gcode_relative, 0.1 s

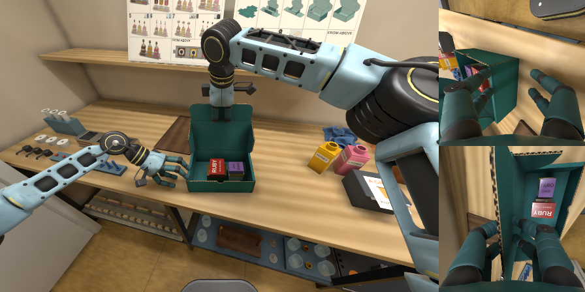R 552 -6 232, 26 0 -97, -97 2 -26, 0, tips 18 -7 130, 19 6 131, -19 6 130, -19 -6 130. L 442 143 58, 0 -68 -73, 0 73 -68, 61, tips 19 37 131, 19 -41 131, -19 -40 131, -19 37 131. Base. Head 0 43. Camera 135 1 495, 73 0 -68, 0 -100 0

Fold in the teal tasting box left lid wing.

T1 G91 G1 X0.0 Y0.0 Z0.0 A0.0 B0.0 C0.0 S0.2
T1 M100 (thumb) 0.0 -12.0 6.5
T1 M100 (index) 0.0 18.5 13.5
T1 M100 (middle) 0.0 17.0 13.0
T1 M100 (ring) 0.0 -17.5 12.5
T2 G91 G1 X0.0 Y-0.1 Z-1.4 A0.0 B0.0 C0.0 S46.3
T2 M100 (index) 0.0 1.2 -0.1
T2 M100 (middle) 0.0 1.2 0.0
